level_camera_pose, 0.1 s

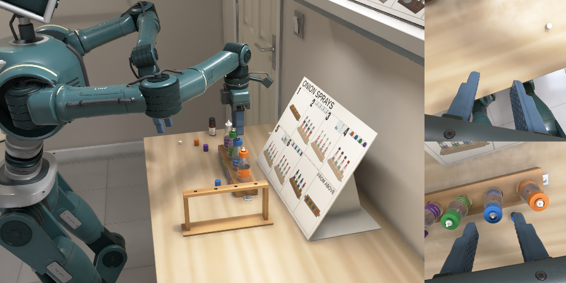R 49 556 1232, 0 100 0, 17 0 -99, 44. L -163 564 1278, 19 98 -8, -39 0 -92, 38. Base. Camera 1575, -2 44 90, 100 4 0
R512639558500600500517500401044 L459641570519598492461500408038 B500500500

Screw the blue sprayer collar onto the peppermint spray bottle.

R512640558
